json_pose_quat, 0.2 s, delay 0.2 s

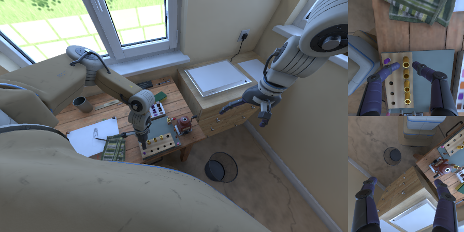R 390 -124 298, 0 0 -100, 0 100 0, 126, tips 0 -74 146, 0 74 147. L 220 267 60, -13 14 -98, 73 69 0, 27, tips 0 22 146, 0 -22 147. Base. Camera 83 27 669, 50 20 -84, 37 -93 0
{"right": {"position": [0.390, -0.124, 0.298], "rotation": [0.001, 0.000, -1.000, 0.001], "gripper": 0.126, "thumb": [0.000, -0.074, 0.146], "index": [0.000, 0.074, 0.147]}, "left": {"position": [0.220, 0.267, 0.060], "rotation": [0.086, -0.394, -0.915, -0.037], "gripper": 0.027, "thumb": [0.000, 0.022, 0.146], "index": [0.000, -0.022, 0.147]}, "base": [0.000, 0.000, 0.000]}

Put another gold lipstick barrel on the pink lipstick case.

{"left": {"position": [0.220, 0.268, 0.055], "rotation": [0.089, -0.393, -0.914, -0.039], "index": [0.000, -0.021, 0.147]}}
